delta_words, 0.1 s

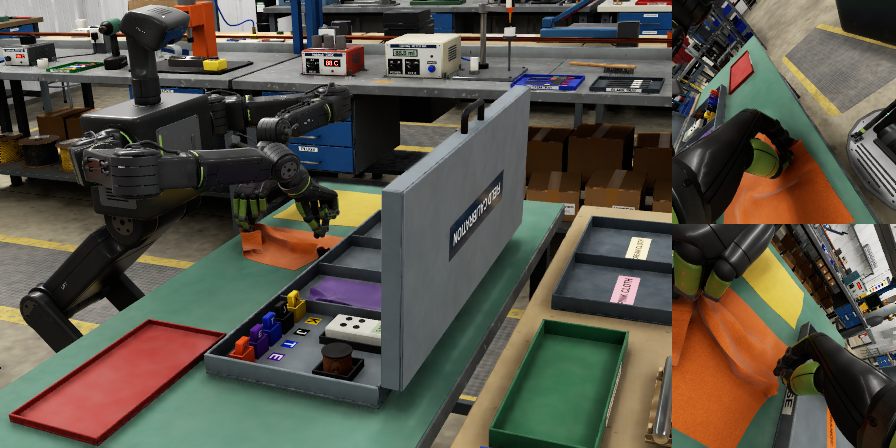R -67 633 1692, 17 98 -4, 44 -4 90, 0, tips 16 56 117, 23 49 123, 5 42 117, -10 41 61, -21 39 55. L -227 638 1786, -1 100 -2, 45 2 89, 4, tips 17 -41 122, 23 -60 125, 6 -58 124, -10 -42 59, -21 -40 55. Base. Camera 679, -2 34 94, 100 5 0

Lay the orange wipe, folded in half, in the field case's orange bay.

R left 2 up 4 near 4 open 21t500471508i501519503m501527508r500500505l500500502 L left 4 up 2 near 5 open 31t498521503i500487500m500485502r500501502l501500505 B500500500
